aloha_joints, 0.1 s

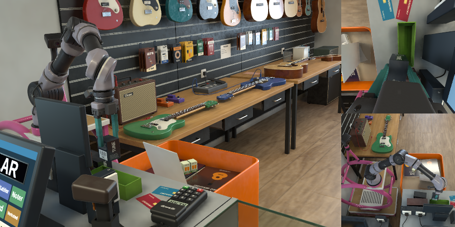R joints -1 46 -33 70 0 84 -49, 883 -295 1129, -1 0 -100, -12 -99 0, 48. Camera 1819 -1070 1540, -62 73 -27, 77 63 -6
[-0.019, 0.800, -0.573, 1.228, -0.004, 1.468, -0.859, 0.60]

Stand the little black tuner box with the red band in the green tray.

[0.066, 0.904, -0.526, 1.041, -0.031, 1.542, -0.956, 0.54]
